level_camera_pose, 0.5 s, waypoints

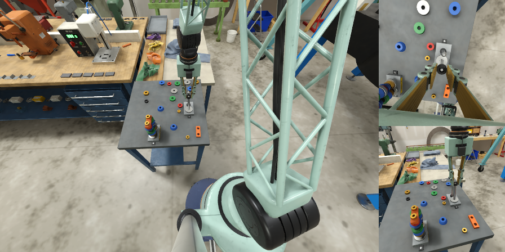R -4 605 605, 0 100 0, 100 0 5, 31. Camera 793, 0 86 51, 100 0 0
R499651401500600500600500505031

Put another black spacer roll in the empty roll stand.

R499667401500600500600500505022
